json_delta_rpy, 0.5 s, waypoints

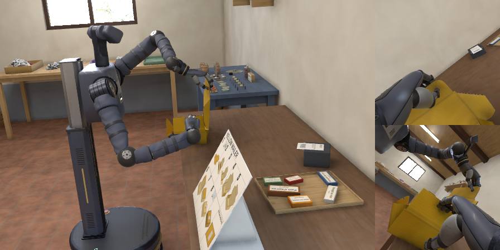R 470 -126 881, 3 79 -62, 2 62 79, 83, tips 15 -2 125, 21 96 125, 4 96 125, -13 96 122, -28 96 107. L 575 -35 1065, 35 -5 -94, -93 8 -35, 0, tips 18 -60 115, 20 -70 125, 4 -69 125, -13 -70 121, -27 -84 110. Base. Camera 386 -2010 1517, 4 95 -31, 100 -6 -6

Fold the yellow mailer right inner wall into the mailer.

{"right": {"position": {"x": -0.3, "y": 0.2, "z": -0.3}, "thumb": {"thumb_x": 0.1, "thumb_y": -0.1, "thumb_z": 0.0}, "index": {"index_x": 0.0, "index_y": 0.2, "index_z": 0.0}, "middle": {"middle_x": 0.0, "middle_y": 0.3, "middle_z": 0.0}, "ring": {"ring_x": 0.0, "ring_y": -0.4, "ring_z": 0.2}, "little": {"little_x": -0.3, "little_y": 1.5, "little_z": -0.2}}, "left": {"position": {"x": -28.6, "y": 0.1, "z": -6.0}, "rotation": {"roll": -0.1, "pitch": -6.5, "yaw": 0.4}, "thumb": {"thumb_x": 1.0, "thumb_y": -15.2, "thumb_z": -10.8}, "index": {"index_x": -0.2, "index_y": 17.7, "index_z": -5.3}, "middle": {"middle_x": 0.2, "middle_y": 11.0, "middle_z": -4.0}, "ring": {"ring_x": 0.3, "ring_y": 2.8, "ring_z": -0.7}, "little": {"little_x": 0.1, "little_y": -0.4, "little_z": 0.0}}, "base": {"forward": 0.1, "left": 0.0, "turn_left": 0.0}}
